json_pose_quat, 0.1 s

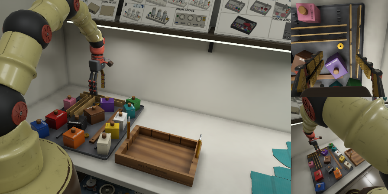R 627 469 978, 0 -1 -100, 90 43 -1, 92. Base. Camera -55 -549 1545, 65 61 -45, 71 -70 6
{"arm": {"position": [0.627, 0.469, 0.978], "rotation": [0.000, 0.532, 0.846, -0.004], "gripper": 0.092}, "base": [0.000, 0.000, 0.000]}

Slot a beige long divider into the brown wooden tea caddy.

{"arm": {"position": [0.644, 0.485, 0.966], "rotation": [0.001, 0.530, 0.848, 0.000], "gripper": 0.057}}
